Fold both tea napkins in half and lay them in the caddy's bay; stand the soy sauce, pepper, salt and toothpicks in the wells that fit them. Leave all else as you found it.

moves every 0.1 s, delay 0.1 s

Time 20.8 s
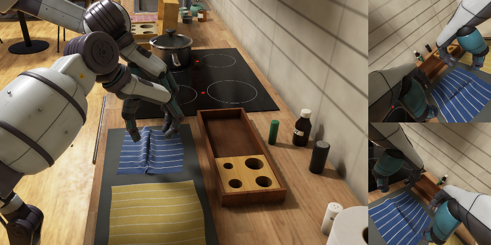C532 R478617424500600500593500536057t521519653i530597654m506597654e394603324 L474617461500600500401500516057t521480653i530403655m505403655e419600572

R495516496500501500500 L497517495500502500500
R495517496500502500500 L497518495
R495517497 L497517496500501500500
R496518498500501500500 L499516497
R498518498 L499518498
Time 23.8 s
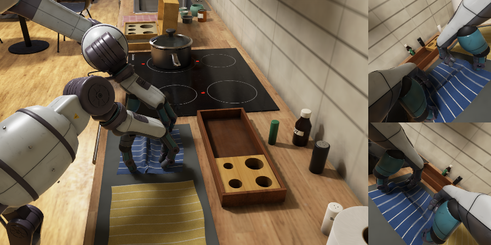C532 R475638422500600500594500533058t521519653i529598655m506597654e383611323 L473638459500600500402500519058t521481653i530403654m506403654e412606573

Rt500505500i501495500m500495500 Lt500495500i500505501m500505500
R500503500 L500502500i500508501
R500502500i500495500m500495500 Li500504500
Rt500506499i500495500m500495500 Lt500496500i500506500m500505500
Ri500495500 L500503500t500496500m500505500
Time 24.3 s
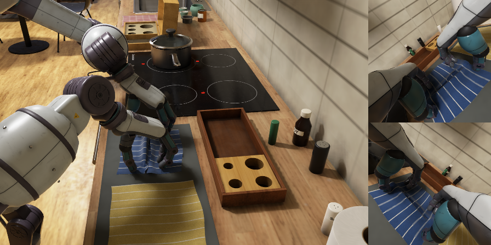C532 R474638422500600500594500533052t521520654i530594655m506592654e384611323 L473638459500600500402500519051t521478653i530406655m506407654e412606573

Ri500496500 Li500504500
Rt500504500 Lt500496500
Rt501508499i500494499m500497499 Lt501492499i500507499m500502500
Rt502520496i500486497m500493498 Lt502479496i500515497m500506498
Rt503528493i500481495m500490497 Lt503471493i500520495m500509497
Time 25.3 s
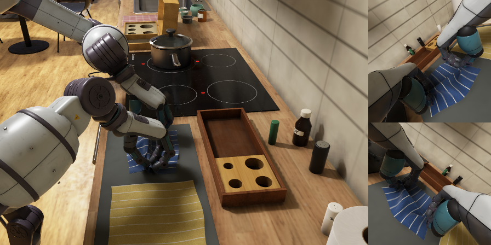C532 R475639422500600500594500533000t523553647i530571651m506574651e383612323 L473639459500600500402500519000t524448647i530429651m506425651e412606573

R500504500t501509497i499490497m500495500 L500504500t501490497i499511497m500504500
Rt500503500i499493499m500498501 Lt500496499i499508498m500501501
Rt500498502i500496500m500501502 Lt500501501i500505500m500499502
Rt500495503i500498501m500502502 Lt499504502i500503500m500498502
Rt500494503i500499501 L500504501t499505503i500501501m500498502
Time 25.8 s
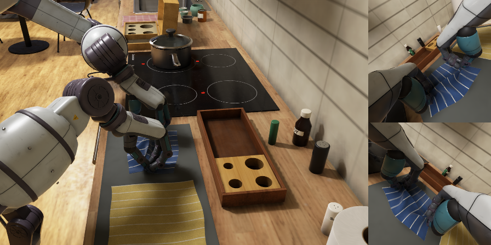C532 R475639422501600501594499533000t522553648i529570652m506569651e383612323 L473639459501600500402501519000t523448649i529430652m506430652e412606573

Rt500494502i500501501 Lt499505502
R499504499t499495502m500500501 L499503501t500505502i500499501
Rt499495502i500502501
Ri500502501m500500501 Lt500505502i500499501m500499501
R500504499t499495502 Li500498501
hold
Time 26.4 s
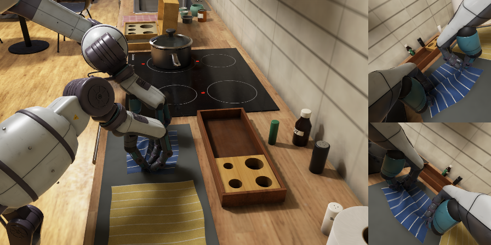C532 R475638422501600501594499533002t522548651i529569653m506571654e383612323 L473638459501600500402501519003t522453651i529431653m506429653e412606573

hold
Rt499497501i500501501 Lt500503501i500500501m500500501
R500503499t500504499i500497499m500497499 L500503500t500496499i500504499m500502500
Rt501512496i500492497m500494498 Lt501488496i500509497m500505498
Rt502517493i500488495m500493497 Lt502481493i500513495m500507497
Ri500488496m500494498 L499502501
R499502500t501514495 Lm500504499
Li499513495
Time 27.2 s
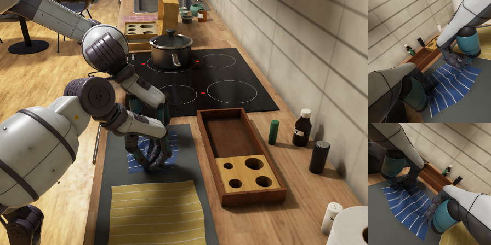C532 R475638422501600500594499533000t522553650i530568653m506566652e383612323 L473638459500600500402501519000t522450651i530432654m506435652e412606573

R499503500i499488496m501496499
Rt501514494 L499503500t502484494i499514495m500503499
Ri499487495m501495498
Rm500495498 Lt502483494
Rt502515494
Li499514495
Ri500487495 Lt502482493m500503499
Li499515494
Lm500504499
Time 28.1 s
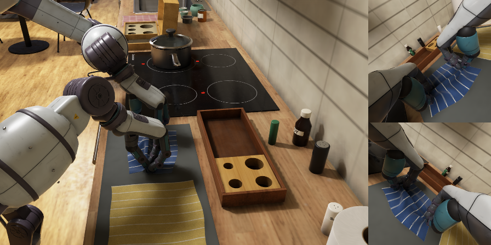C532 R475638422501600500594499533000t522553651i530567654m506565653e383612323 L473638459501600500402501519000t522450652i529432654m506436652e412606573

R499502500m500495498 L500502501i500515494
R499500500 L499500501
R499497500 L499497501t502481493
R500493500i499487495 L499494500
R500490499t502515494m501495498 L500490500
R500488499 L500488500i499516494
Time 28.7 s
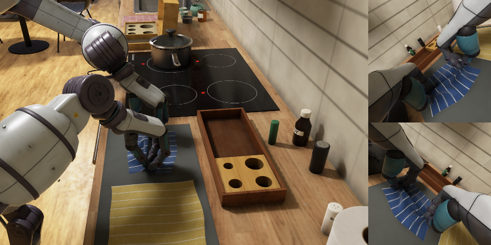C532 R475637422500600500594500533000t522554650i530565654m505564653e384611323 L473637459500600500402500519000t522450652i530432654m505437653e413606573

R500486499 L500487500
R500485500 L500486500m501504498
R500484501t502516494 L501485501t502480492
R500485501 L501485501
R501485501 L501485500
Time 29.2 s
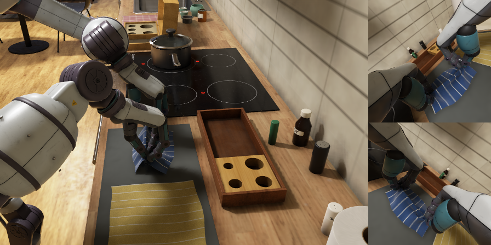C532 R475629422500600500594500533000t522553651i530565654m506564653e387609323 L473630459500600500402500519000t522450652i530433655m506437653e415604572

R503486501i499487495 L501485500
R505487502500499501500 L503486502
R507488504 L505488503500499501500
R509488505500499500500m500494497 L508488505
R510489506500498500500 L508489506500498500500e506492502
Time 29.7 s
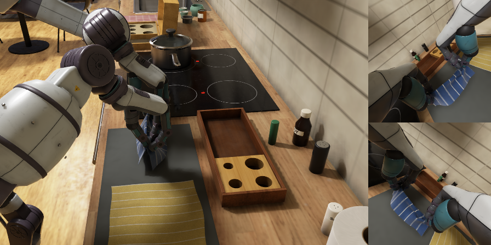C532 R477622423500600500594500534000t522554651i530566654m506564653e391606324 L474622460500600500402500518000t522450652i530433655m506437653e418602571

R511490506i500486494 L508489506
R511490505500499500500 L507489505500498500500
R509490504500499500500 L507489505
R508492504500498500500 L507491504500499500500
R507494504 L505493504
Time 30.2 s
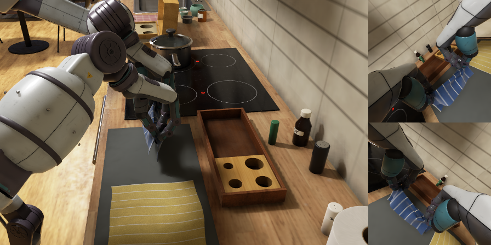C532 R482616426500600500593500536000t522554651i531565654m505564653e397604327 L478616462500600500401500515000t522450652i530433655m506437653e421599572

R505495503 L503495503500499500500
R503496502 L502496502
R502497501e503495499 L502497501
hold
R501500500
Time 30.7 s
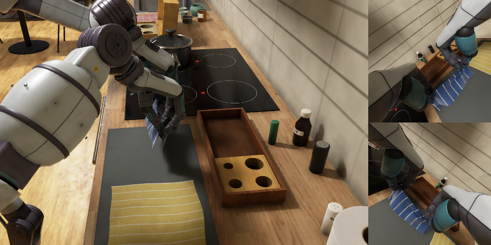C532 R484613427500600500593500537000t522554651i531565654m505564653e400602329 L480613464500600500401500514000t522450652i530433655m506437653e421598572

hold
hold
hold
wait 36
R501500500 L502500500
R503501500 L503501501
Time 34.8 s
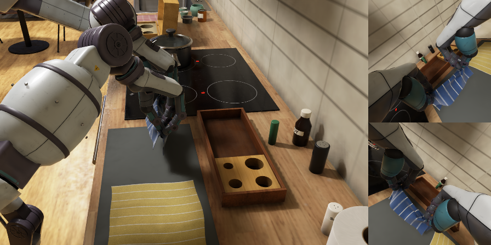C532 R484613427500600500593500537000t522554651i531565654m505564653e400601328 L480613464500600500401500514000t522450652i530433655m506437653e421598572

R505501501 L504502501
R506502501 L505503501
R506502501 L507503501
R507503501 L508503501
R509503501 L509503502
